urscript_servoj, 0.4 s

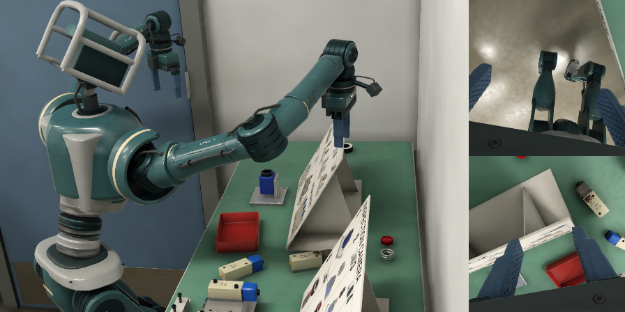R joints 131 60 -110 74 -75 111 -107, 458 -446 1126, 0 1 -100, -87 -50 0, 52. L joints 113 47 -73 107 -63 115 -111, 367 198 1141, 0 0 -100, 0 -100 0, 110. Torso joints 343. Base. Camera -615 -1495 1740, 53 75 -40, 79 -61 -9
servoj([2.2883, 1.0558, -1.9257, 1.2886, -1.3072, 1.9328, -1.8699]) # right
rq_move(133) # right
servoj([1.9721, 0.8159, -1.2820, 1.8753, -1.0926, 2.0146, -1.9292]) # left
rq_move(0) # left
set_torso([0.343])
set_base([0.000, 0.000, 0.0000])

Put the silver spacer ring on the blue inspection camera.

servoj([2.1558, 1.1126, -1.9688, 1.1739, -1.3950, 1.7926, -1.7200]) # right
servoj([1.9721, 0.8151, -1.2823, 1.8747, -1.0925, 2.0150, -1.9291]) # left
